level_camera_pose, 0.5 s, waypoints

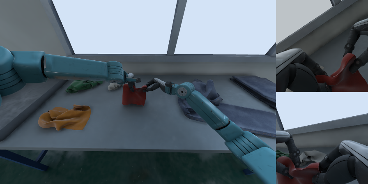R 42 347 441, -84 54 3, -5 -14 99, 1, tips 15 36 126, 22 52 126, 4 53 126. L -30 342 440, 21 97 12, -6 13 -99, 1, tips 14 -34 124, 22 -48 125, 5 -52 125. Base. Head 0 40. Camera 467, 0 64 77, 100 0 0
R510587360416554503495486599001t500500500i500500500m500500500 L493585360521597512494513401001t500500500i500500500m500500500 B500500500 E500500

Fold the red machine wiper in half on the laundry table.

R510595351420559507495482598000t504535484i497479489m501488494 L492594351522596520494522403000t504469487i496520490m500509495
